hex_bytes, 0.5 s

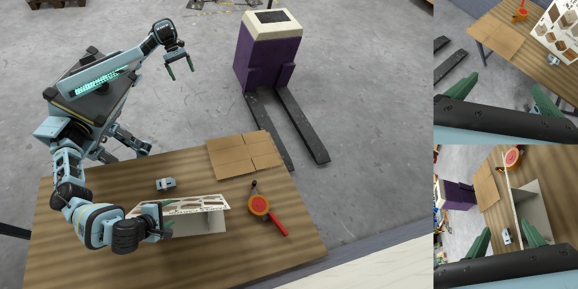R -126 785 201, 41 76 51, 11 51 -85, 64. L -137 761 920, 41 77 -49, -77 0 -64, 110. Base. Camera 1115, 5 84 53, 100 -5 0

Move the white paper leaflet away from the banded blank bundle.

7A88FA9F67F580E81671C800800800800800800000800800800
